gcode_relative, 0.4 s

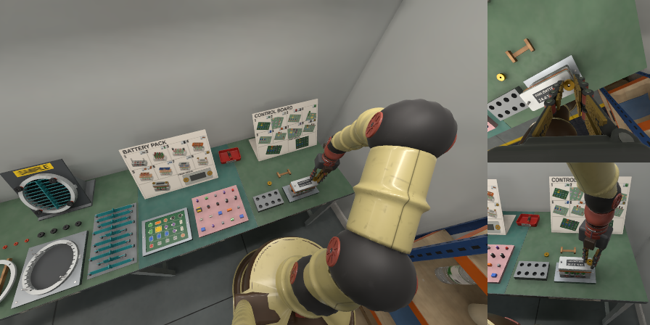R 480 -213 119, 0 0 -100, -16 -99 0, 23. Base. Camera 48 186 938, 55 -3 -83, -5 -100 0

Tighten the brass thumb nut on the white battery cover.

G91 G1 X0.0 Y0.9 Z0.0 A0.0 B0.0 C-0.4 S34.7
